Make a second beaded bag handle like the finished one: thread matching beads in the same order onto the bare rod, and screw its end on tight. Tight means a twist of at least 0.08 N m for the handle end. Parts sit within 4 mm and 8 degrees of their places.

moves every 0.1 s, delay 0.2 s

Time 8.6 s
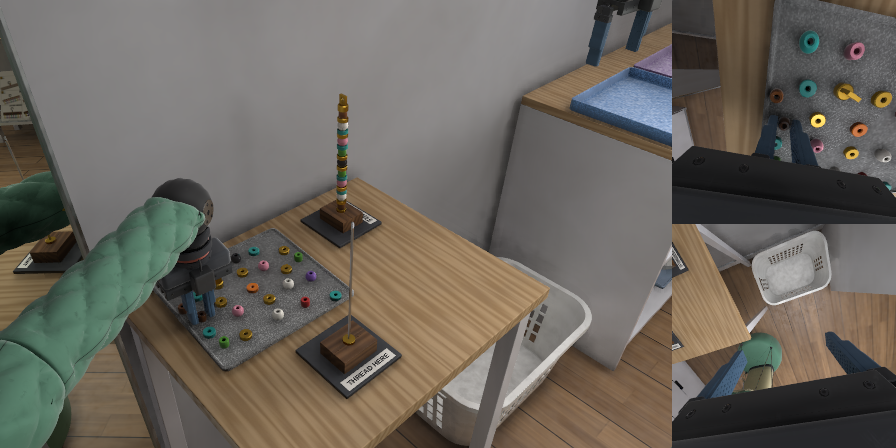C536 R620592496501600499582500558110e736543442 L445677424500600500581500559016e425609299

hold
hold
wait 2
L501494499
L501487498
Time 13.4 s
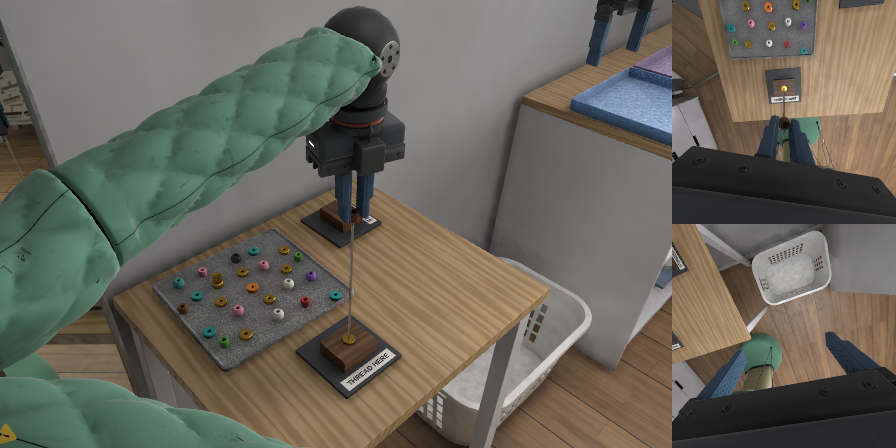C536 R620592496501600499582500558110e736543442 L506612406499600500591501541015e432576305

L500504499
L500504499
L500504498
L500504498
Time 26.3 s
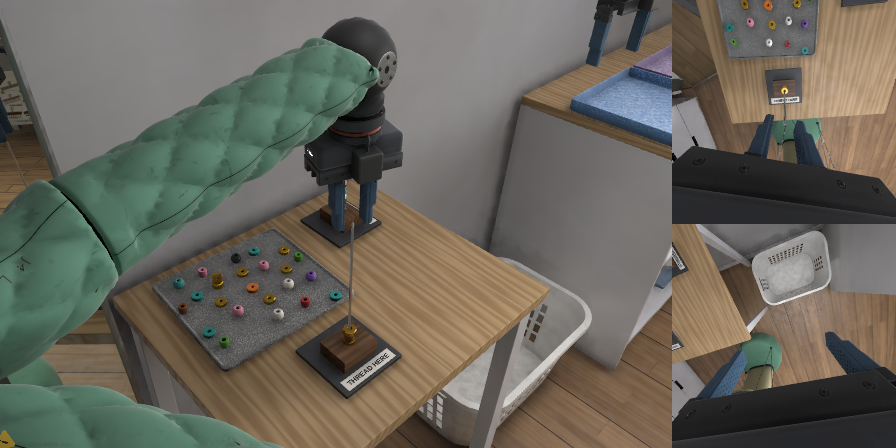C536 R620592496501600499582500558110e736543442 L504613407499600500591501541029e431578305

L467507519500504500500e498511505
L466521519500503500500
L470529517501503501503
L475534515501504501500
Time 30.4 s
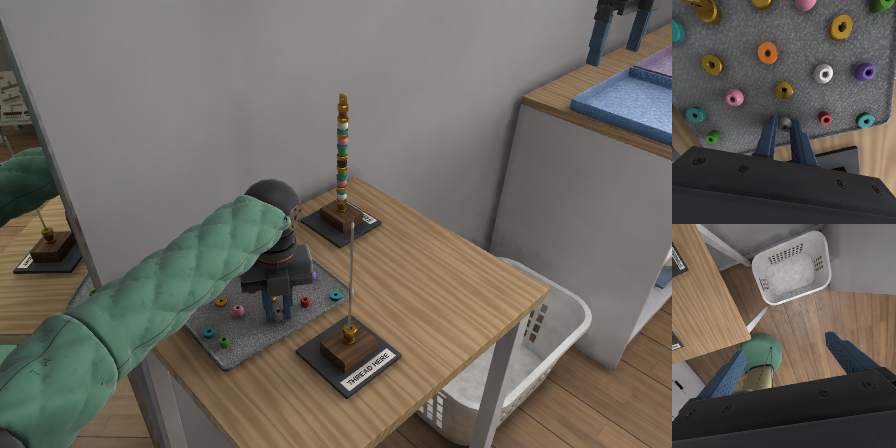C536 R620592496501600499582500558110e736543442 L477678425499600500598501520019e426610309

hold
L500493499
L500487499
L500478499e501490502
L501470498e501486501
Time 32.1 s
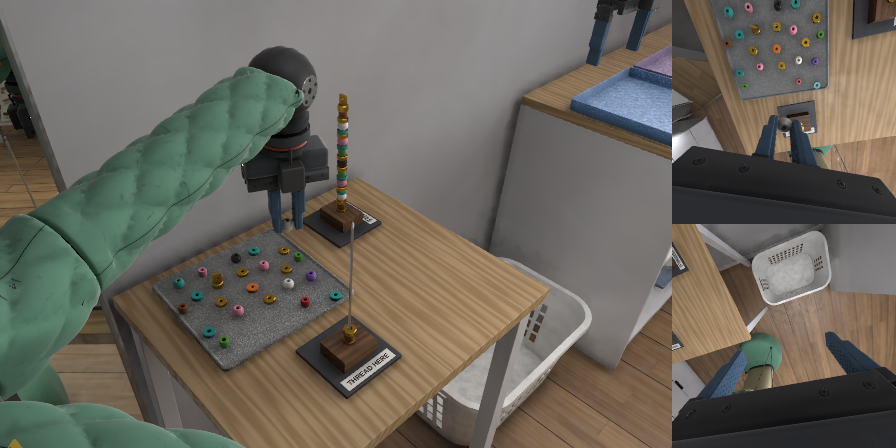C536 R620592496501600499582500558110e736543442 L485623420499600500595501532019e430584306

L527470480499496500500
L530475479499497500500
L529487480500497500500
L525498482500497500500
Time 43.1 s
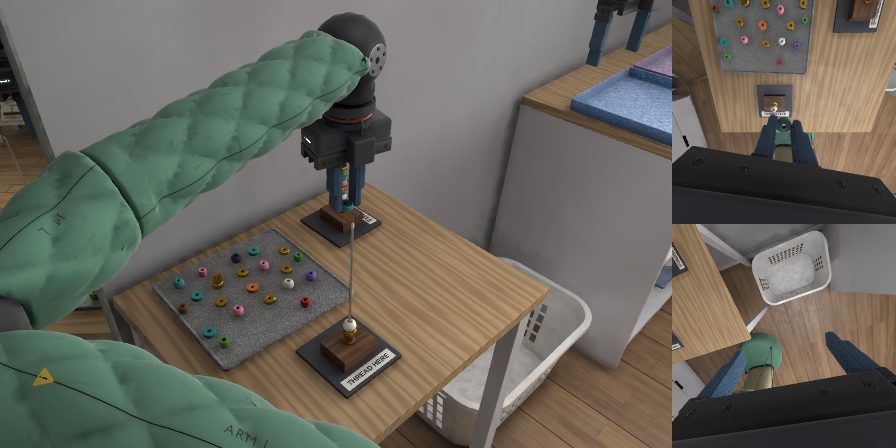C536 R620592496500600499582500558110e736543442 L504612415499600500589501546020e433575312

L503501478499503500500e497505490
L501510488e496508495
L501512494e497508500
L500507497e498505502
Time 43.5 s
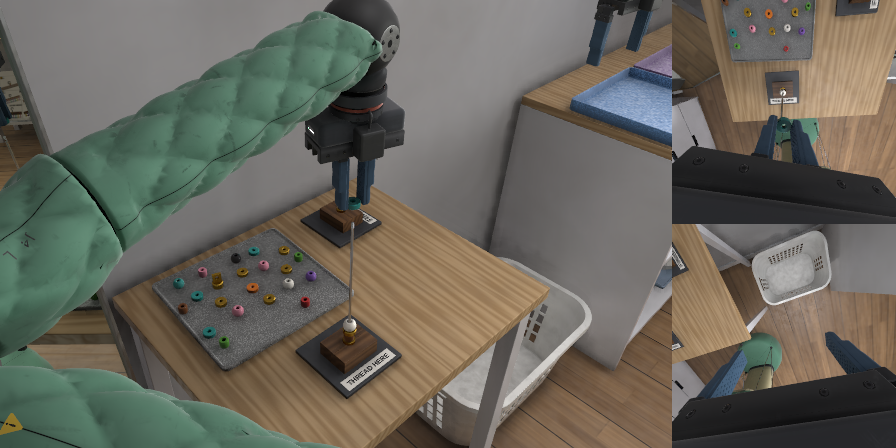C536 R620592496500600499582500558110e736543442 L505610407499600500591501542020e432576305

hold
hold
L500499499
hold
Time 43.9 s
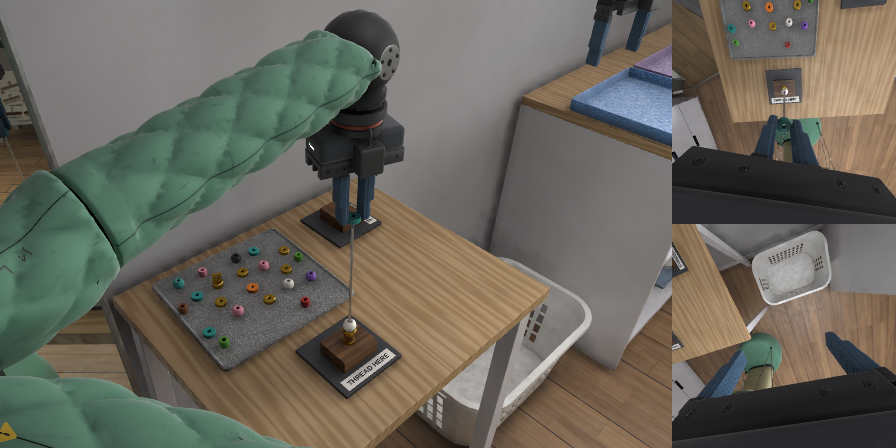C536 R620592496501600499582500558110e736543442 L505613406499600499591501542020e432576305

hold
hold
hold
L500499499
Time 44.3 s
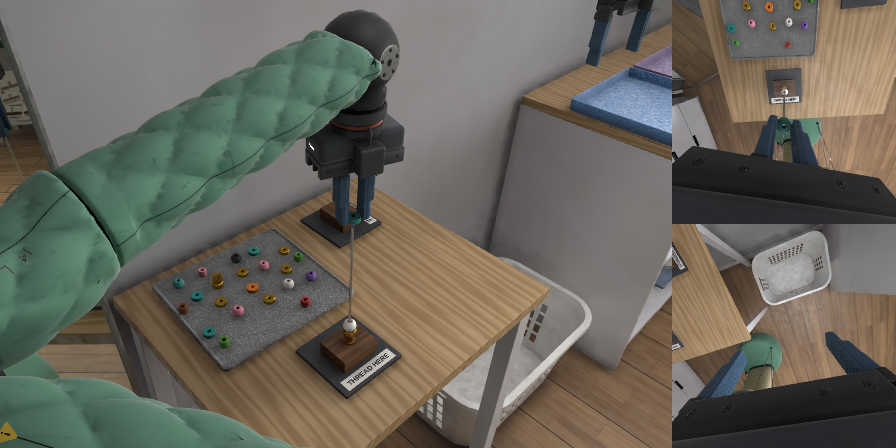C536 R620592496501600499582500558110e736543442 L505613406499600499591501542020e432576305

hold
L500500499
L500501499
L500502499
L500503499
L500503498
L500503498
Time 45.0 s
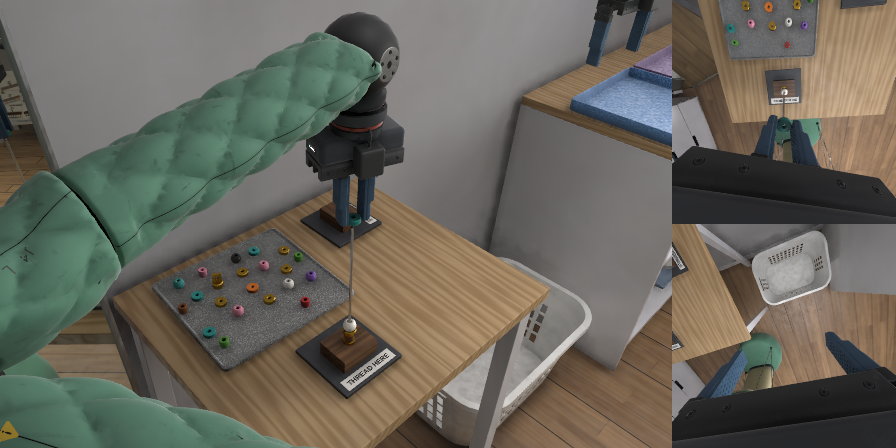C536 R620592496501600499582500558110e736543442 L505614406499600499591501542020e432577306

L500502499
L500502499
L500503498
L499503498
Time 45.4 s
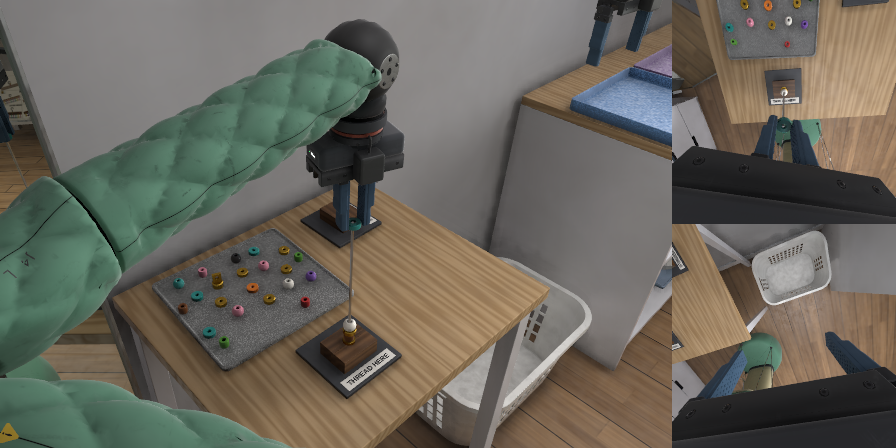C536 R620592496501600499582500558110e736543442 L506616406499600499591501542020e431578306

hold
hold
L500499499
hold
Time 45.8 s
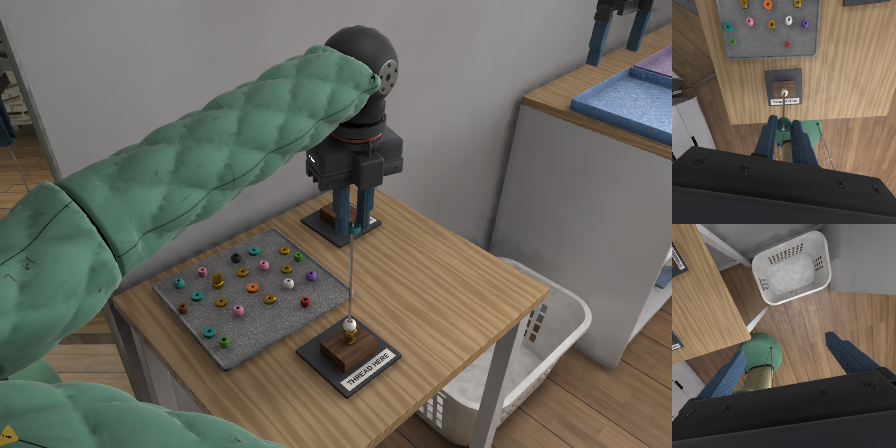C536 R620592496501600499582500558110e736543442 L505617406499600499591501542020e431578306

hold
hold
L500499498500501500509
hold
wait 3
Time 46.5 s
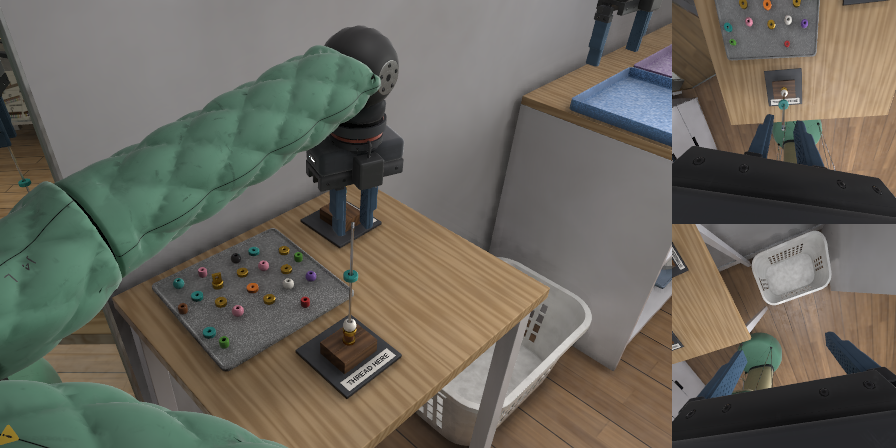C536 R620592496501600499582500558110e736543442 L505617406499600499591501541029e431578306

hold
L500493499
L499487501
L495482507
L490482515501501499500
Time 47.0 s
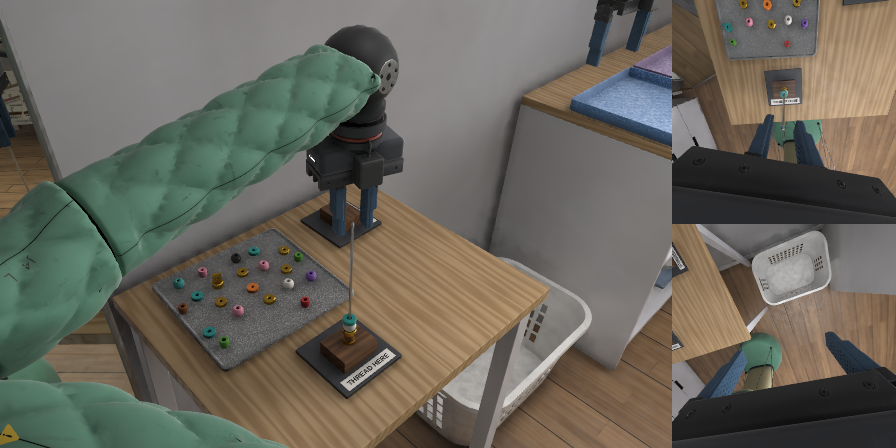C536 R620592496501600499582500558110e736543442 L505615407499600499591501541029e431577306

L484491525501502499500e503499516
L480505532500504500500e503504522
L479517535500505501500e501511525
L480524534500505501500e500516524
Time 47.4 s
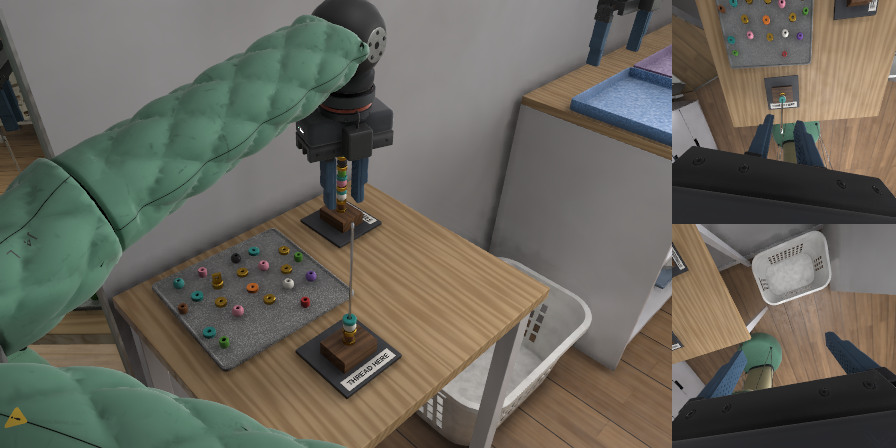C536 R620592496501600499582500558110e736543442 L499611417500600500592500538029e433577312

L481528531501504500500e500517523
L482530529501504500500e500518522
L483532527501505500500e500519521
L484534524501505500500e500520520
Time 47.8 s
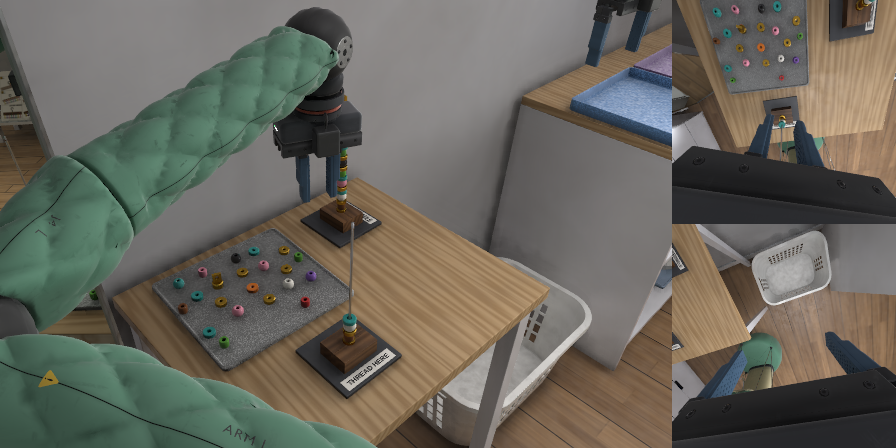C536 R620592496501600499582500558110e736543442 L491623432500600499595501532029e433583320

L484536524501505501500e501521520
L485536523500505501500e502520520
L487538522500505500500e502522520
L488538520501504500500e501521518
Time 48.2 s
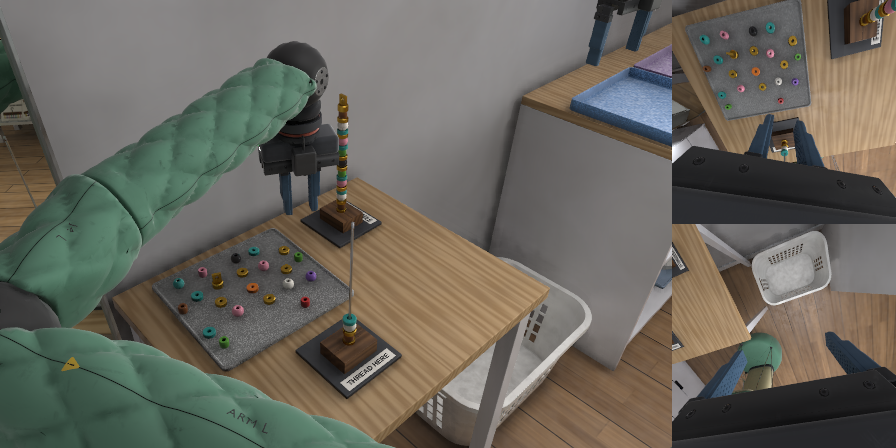C536 R620592496501600499582500558110e736543442 L485637442499600500597501526029e433591327

L489540517501504500500e501522516
L491540514501505500500e502522515
L493537511501505500500
L496530507501504501500
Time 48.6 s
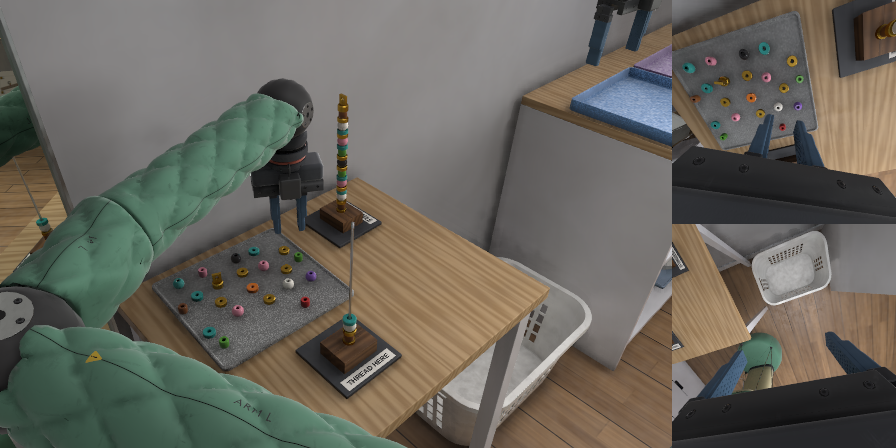C536 R620592496501600499582500558110e736543442 L480655451500600499598500519029e433599333

L497523504501504501500
L498518501500504500500
L499511500
L500506500
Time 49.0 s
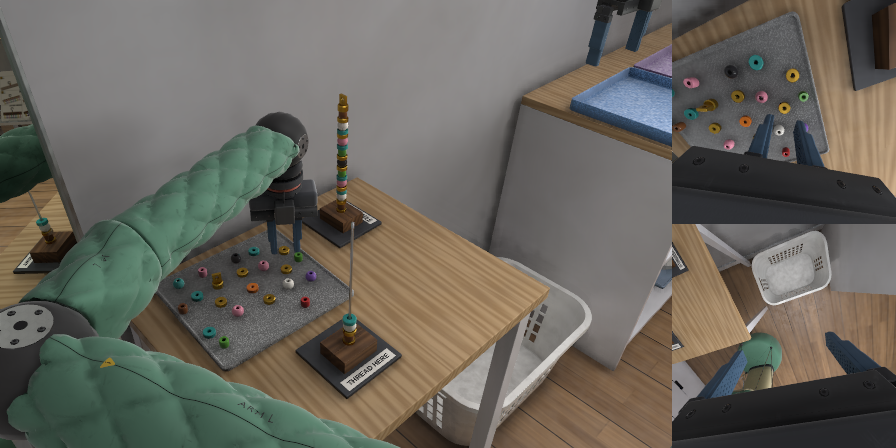C536 R620592496501600499582500558110e736543442 L479667454499600500599501512029e434605335

L500502499
hold
hold
L501504499
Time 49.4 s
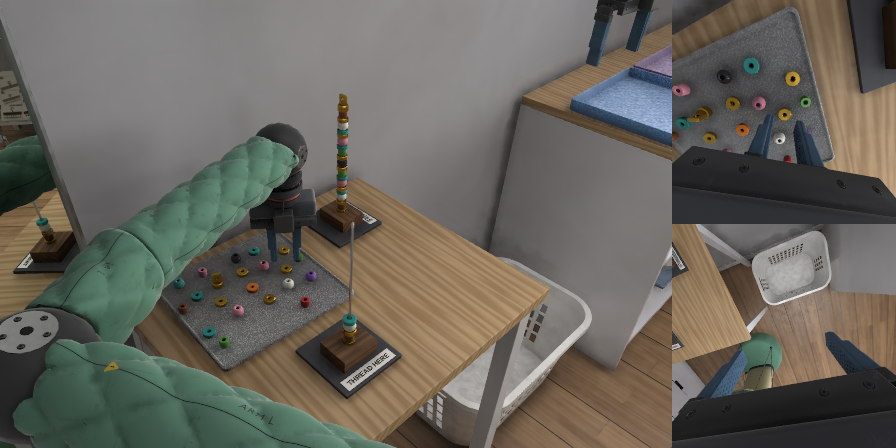C536 R620592496501600499582500558110e736543442 L478670454499600500599501511029e433606336

L501509499
L501514499e502507507
L500515499
L500511499
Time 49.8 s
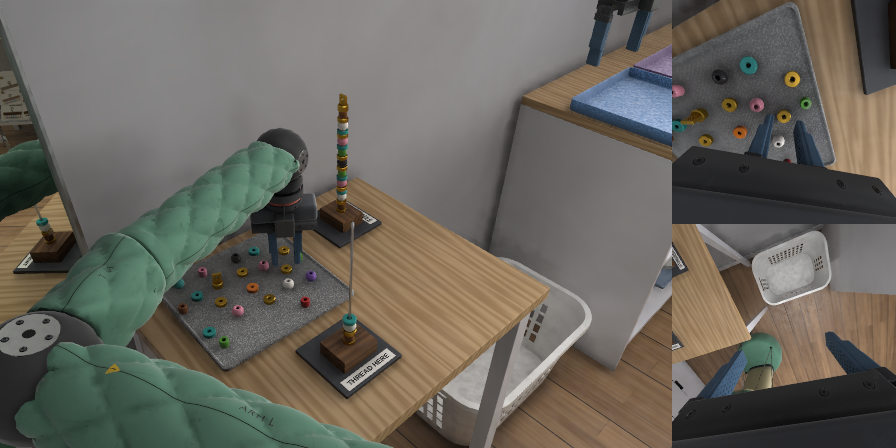C536 R620592496501600499582500558110e736543442 L479674455499600500599501511029e434607336

L500505499
L500501499
hold
L500499498500500500497
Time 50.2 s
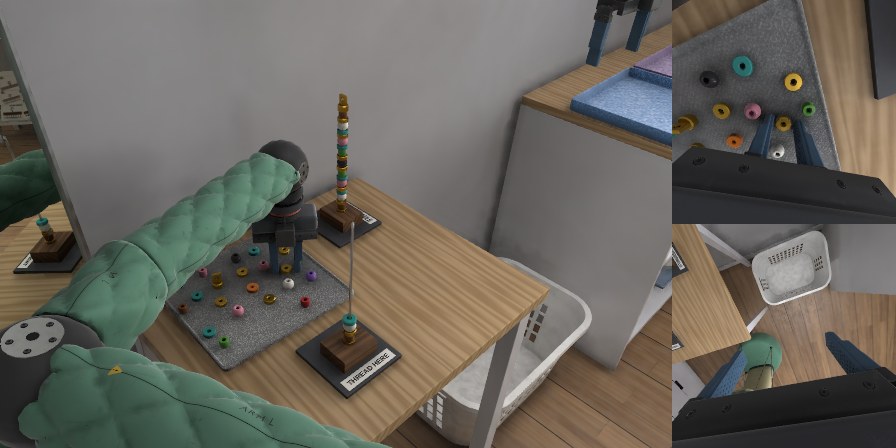C536 R620592496501600499582500558110e736543442 L479678455499600500599501511029e434609336

hold
hold
L500498499500500500497
hold
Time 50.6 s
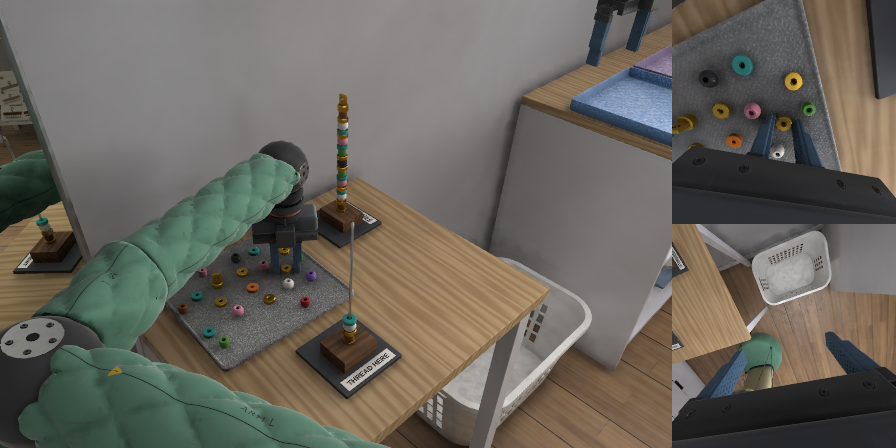C536 R620592496501600499582500558110e736543442 L479678454499600500599501511026e434609336

L500498499501500500497
hold
L500499499500500500497
L500499499
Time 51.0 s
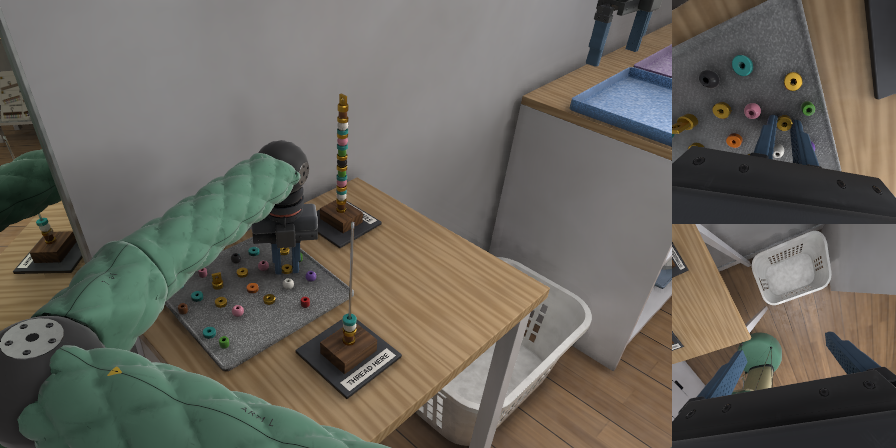C536 R620592496501600499582500558110e736543442 L479678454499600500599501511020e433609336

hold
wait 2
L500493498
L500487498
L501478497
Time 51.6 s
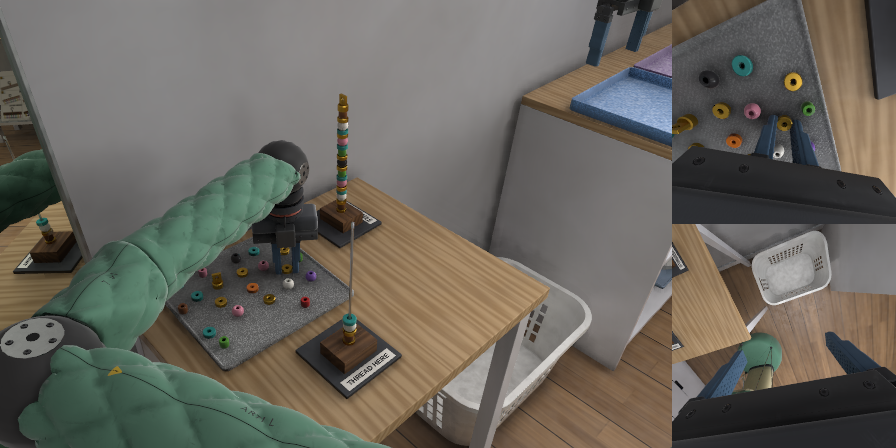C536 R620592496501600499582500558110e736543442 L479678454499600500599501511020e433609336

L502470496e501488501
L503462493500498500500e501483499
L505458490500496500500e501482497
L507456487500495500500e501483496
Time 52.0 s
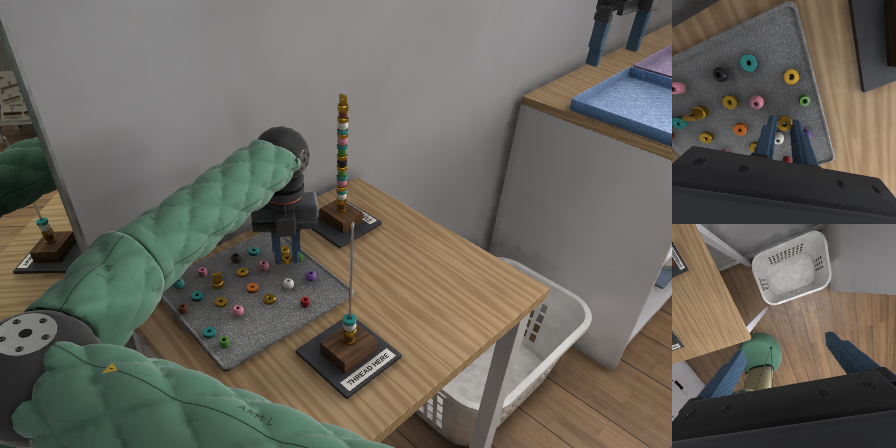C536 R620592496501600499582500558110e736542442 L479667453499600500599501512020e433603334

L508456485500496500500e501483495
L509457483500496500500e501483494
L510458481500495500500e501483493
L511460479500495499500e500484492
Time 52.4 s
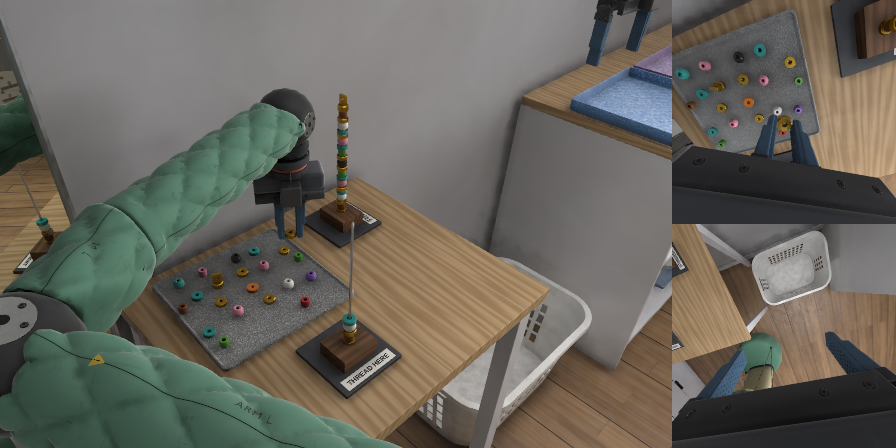C536 R620592496501600499582500558110e736543442 L482649448499600500598501518020e433594330

L512461477499496499500e500484491
L512462476499496500500
L513463474500495500500
L514465473500495500500
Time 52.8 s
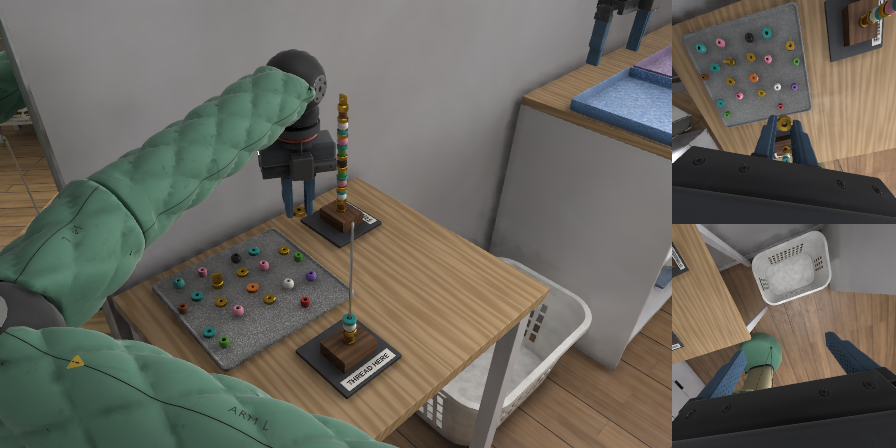C536 R620592496501600499582500558110e736543442 L487632439499600500597501525020e433586324

L515468472500496500500
L517468469500496500500e501485486
L518471467499495499500e501485485
L519475466499495499500e501488485
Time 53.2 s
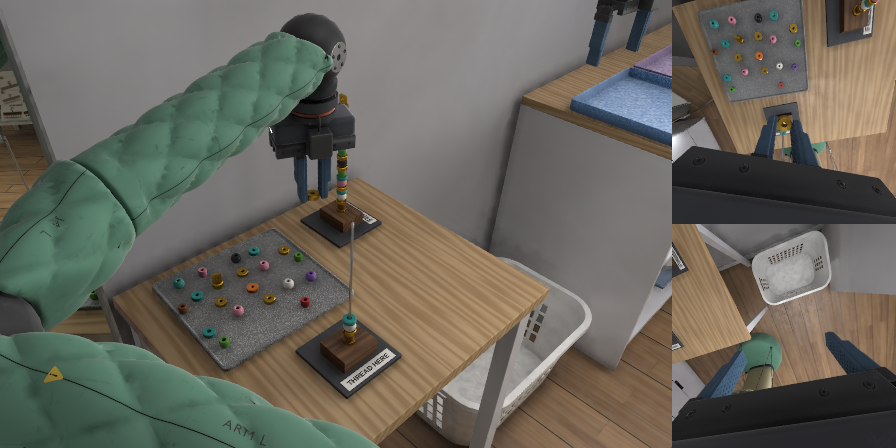C536 R620592496501600499582500558110e736543442 L494616426499600500595501533020e433579316

L519480465500496500500
L518490467500496500500
L515499472499496500500
L510507480499497499500
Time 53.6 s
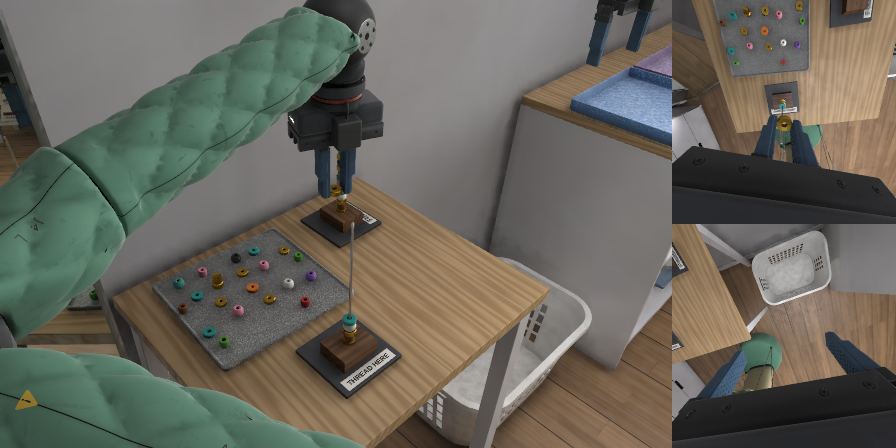C536 R620592496500600499582500558110e736543442 L502608413499600500592501538020e433575308

L506511488
L503510494
L501506497
hold
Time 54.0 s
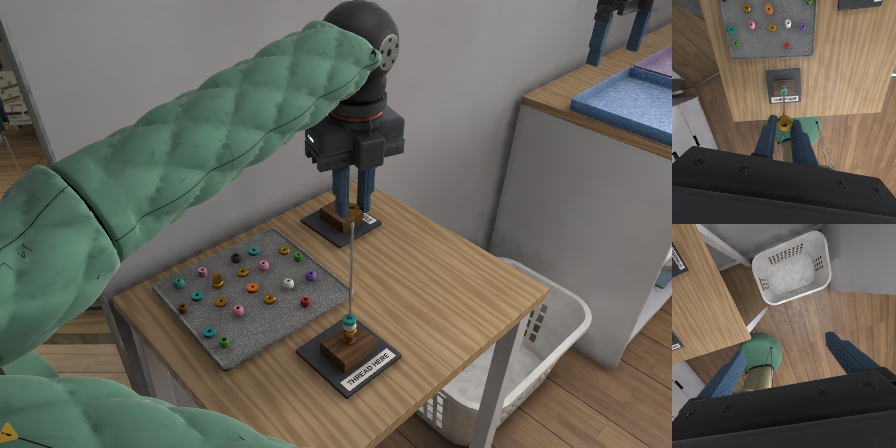C536 R620592496501600499582500558110e736543442 L506612406499600500591501542020e432577305

hold
hold
hold
hold
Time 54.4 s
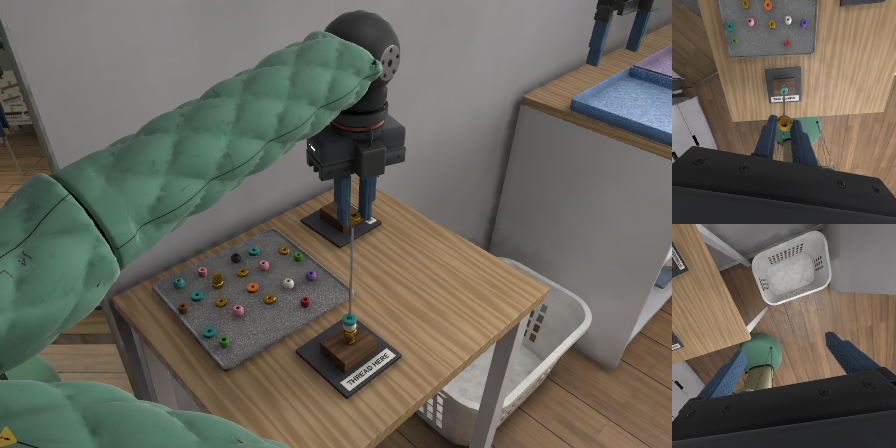C536 R620592496501600499582500558110e736543442 L506613405500600499591501541020e432577305

hold
L499500498
hold
L500501498
L500502498
L500502499
L500502499
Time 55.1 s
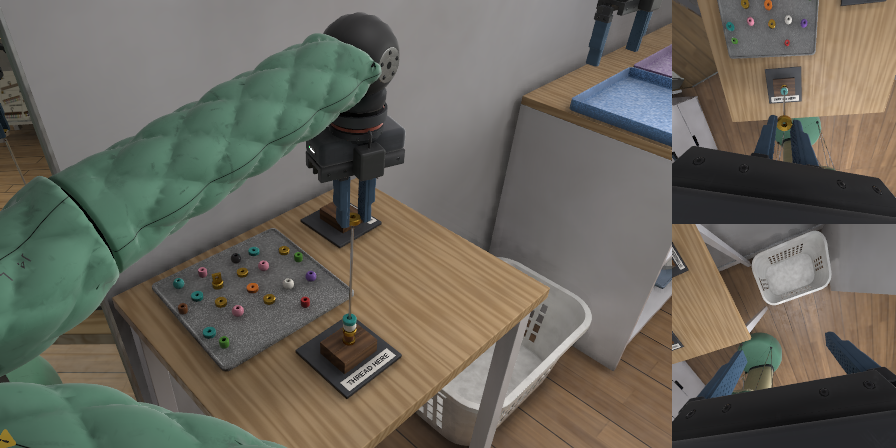C536 R620592496501600499582500558110e736543442 L506614405499600499591501541020e431578305

L500503498
L499503498
L499503499
L500503499e500500502
